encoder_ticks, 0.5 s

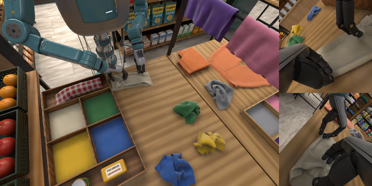R joints 47 27 -74 85 72 -41 -37, 417 -19 785, 2 9 -100, 17 98 9, 46, tips 15 16 124, 21 77 125, 4 77 125. L joints 1 13 -31 109 -13 -68 36, 397 126 772, 0 0 -100, -100 0 0, 3, tips 15 -38 124, 21 -56 125, 4 -56 125. Torso joints 353. Base. Camera 891 -125 1379, -47 25 -85, 42 91 4
2577,2356,1203,3016,2868,1582,1630,46,15,16,124,21,77,125,4,77,125,2063,2193,1693,3285,1905,1276,2462,3,15,-38,124,21,-56,125,4,-56,125,353,0,0,2048

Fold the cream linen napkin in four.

2577,2356,1203,3016,2868,1582,1630,47,15,16,124,21,77,125,4,77,125,2067,2200,1682,3268,1905,1290,2479,3,15,-38,124,21,-56,125,4,-56,125,353,0,0,2048
